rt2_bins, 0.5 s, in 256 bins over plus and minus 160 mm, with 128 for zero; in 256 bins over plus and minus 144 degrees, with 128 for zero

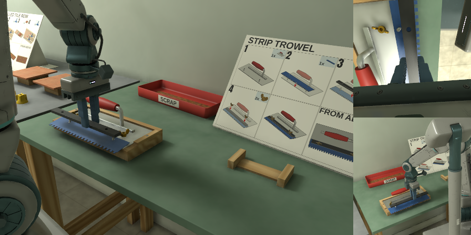R 351 188 80, 0 0 -100, -100 -9 0, 21. Base. Camera -32 -436 396, 69 60 -40, 66 -75 1

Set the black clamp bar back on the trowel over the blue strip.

0 144 132 113 128 128 128 229 128 128 128
